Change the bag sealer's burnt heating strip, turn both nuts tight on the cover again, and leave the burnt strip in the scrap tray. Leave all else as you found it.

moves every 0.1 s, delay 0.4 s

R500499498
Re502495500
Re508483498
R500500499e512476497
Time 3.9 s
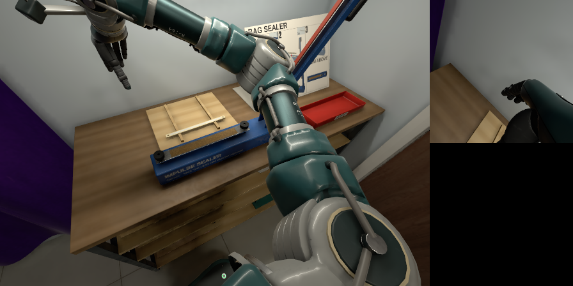C550 R440562359500600499438501579096t515488623i521606624m504606625r487607622l472604602e530549342

Re511475496
Re510474495
Re508475494
Re508475493
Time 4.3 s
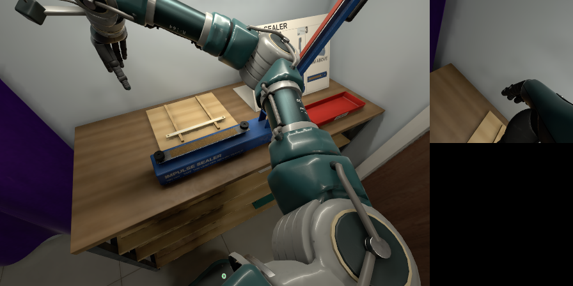C550 R440562359501600499438501579096t515488623i521606624m504606625r487607622l472604602e533543341

Re507474492
Re505474491
Re504475490
hold
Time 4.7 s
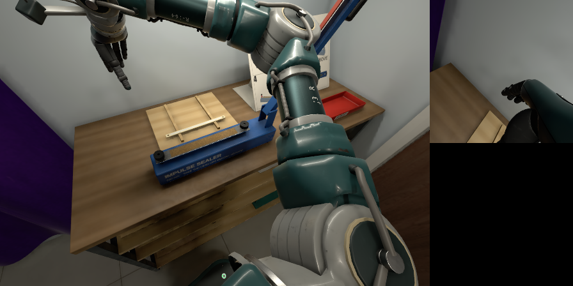C550 R440562359500600500438501579096t515488623i521606624m504606625r487607622l472604602e536532338

Re501493497
R500500499
hold
hold
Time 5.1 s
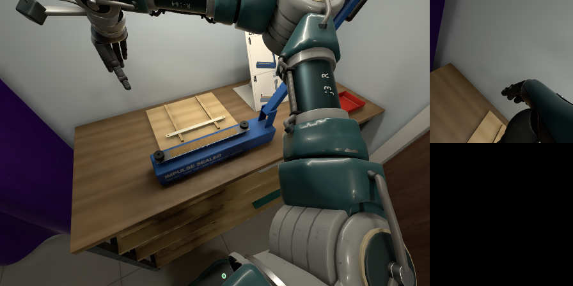C550 R440562359500600500438501579096t515488623i521606624m504606625r487607622l472604602e538523335

B499499500
B494493499
B485484498
B475473497
B467465495
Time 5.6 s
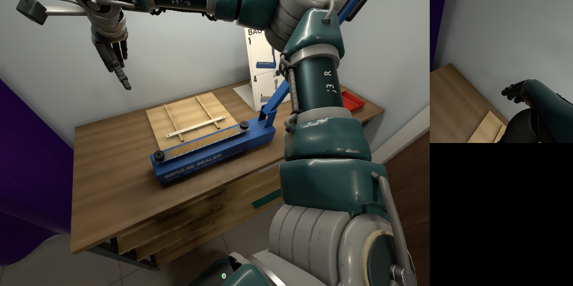C550 R440562359500600500438500579096t515488623i521606624m504606625r487607622l472604602e538522334

B462458494
B458454494
B456452494
B456453494
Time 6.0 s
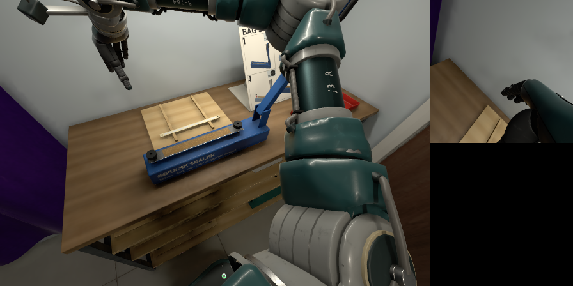C550 R441562359501600500438501579096t515488623i521606624m504606625r487607622l472604602e543522334

B459455494
B463459495
B468465496
B475473497
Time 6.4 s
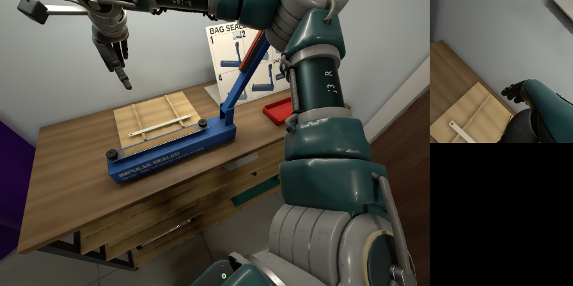C550 R440562359500600500438500579096t515488623i521606624m504606625r487607622l472604602e542522334

B483482498
B492492499
hold
hold
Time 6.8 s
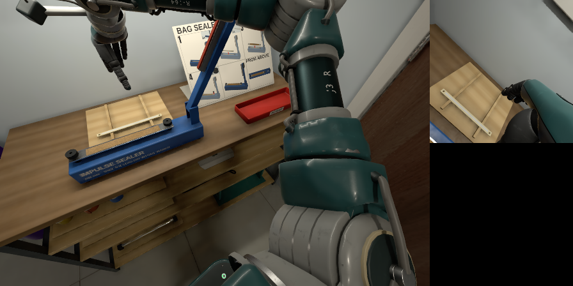C550 R439563359500600499438500579096t515488623i521606624m504606625r487607622l472604602e539522334

hold
hold
hold
hold
